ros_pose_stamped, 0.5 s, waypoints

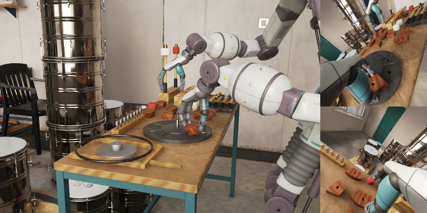R 602 -222 135, 0 0 -100, 100 8 0, 80, tips 21 8 153, 30 108 155, 6 109 154. L 387 146 56, 0 0 -100, -86 51 0, 46, tips 22 -24 153, 29 -90 154, 6 -91 154. Camera 103 1283 390, 34 -91 -22, -94 -35 1
right_pose: {position: {x: 0.6023, y: -0.2216, z: 0.1351}, orientation: {x: 0.677, y: 0.736, z: -0.001, w: 0.002}}
right_gripper: {position: 0.0801}
right_thumb: {thumb_x: 0.0213, thumb_y: 0.0077, thumb_z: 0.1531}
right_index: {index_x: 0.0297, index_y: 0.1078, index_z: 0.1548}
right_middle: {middle_x: 0.0060, middle_y: 0.1087, middle_z: 0.1545}
left_pose: {position: {x: 0.3873, y: 0.1461, z: 0.0561}, orientation: {x: 0.497, y: -0.868, z: 0.001, w: 0.002}}
left_gripper: {position: 0.0463}
left_thumb: {thumb_x: 0.0224, thumb_y: -0.0237, thumb_z: 0.1530}
left_index: {index_x: 0.0293, index_y: -0.0902, index_z: 0.1541}
left_middle: {middle_x: 0.0057, middle_y: -0.0905, middle_z: 0.1540}

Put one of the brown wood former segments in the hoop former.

right_pose: {position: {x: 0.6023, y: -0.2214, z: 0.1349}, orientation: {x: 0.680, y: 0.733, z: 0.000, w: 0.001}}
right_thumb: {thumb_x: 0.0216, thumb_y: 0.0075, thumb_z: 0.1533}
right_index: {index_x: 0.0297, index_y: 0.1080, index_z: 0.1547}
right_middle: {middle_x: 0.0060, middle_y: 0.1080, middle_z: 0.1544}
left_pose: {position: {x: 0.3892, y: 0.1468, z: 0.0461}, orientation: {x: 0.496, y: -0.868, z: 0.001, w: 0.002}}
left_gripper: {position: 0.0316}
left_thumb: {thumb_x: 0.0234, thumb_y: -0.0467, thumb_z: 0.1480}
left_index: {index_x: 0.0298, index_y: -0.0751, index_z: 0.1510}
left_middle: {middle_x: 0.0060, middle_y: -0.0828, middle_z: 0.1520}
